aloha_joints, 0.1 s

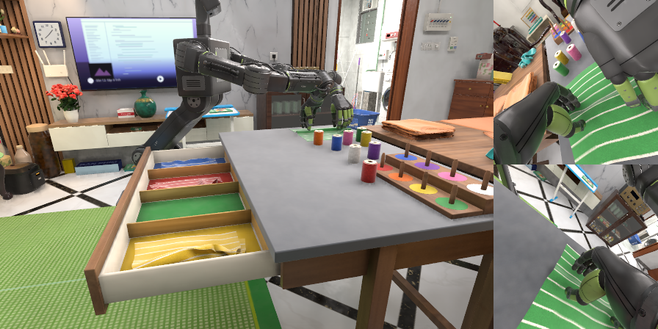R joints 74 19 -81 64 111 -77 -78, 501 -29 773, 0 1 -100, -44 90 1, 37, tips 15 20 124, 21 72 125, 4 71 125, -12 72 121, -28 73 109. L joints 73 11 -73 45 91 -57 -40, 636 24 771, 0 0 -100, -44 90 0, 27, tips 15 -26 125, 21 -67 125, 4 -68 125, -12 -68 122, -27 -70 109. Torso joints 313. Base. Camera 565 -1309 1041, -25 91 -33, 97 25 -2
[1.276, 0.194, -1.278, 0.782, 1.596, -0.998, -0.690, 0.28, 0.015, -0.026, 0.125, 0.021, -0.067, 0.125, 0.004, -0.068, 0.125, -0.012, -0.068, 0.122, -0.027, -0.070, 0.109, 1.287, 0.336, -1.409, 1.115, 1.936, -1.337, -1.360, 0.38, 0.015, 0.020, 0.124, 0.021, 0.072, 0.125, 0.004, 0.071, 0.125, -0.012, 0.072, 0.121, -0.028, 0.073, 0.109, 0.313, 0.000, 0.000, 0.000]

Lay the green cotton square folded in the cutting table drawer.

[1.276, 0.195, -1.278, 0.782, 1.597, -0.998, -0.690, 0.22, 0.015, -0.029, 0.124, 0.021, -0.066, 0.125, 0.004, -0.066, 0.125, -0.012, -0.067, 0.122, -0.027, -0.070, 0.109, 1.286, 0.336, -1.409, 1.115, 1.936, -1.337, -1.361, 0.33, 0.015, 0.023, 0.124, 0.021, 0.071, 0.125, 0.004, 0.070, 0.125, -0.012, 0.071, 0.121, -0.028, 0.073, 0.109, 0.313, 0.000, 0.000, 0.000]
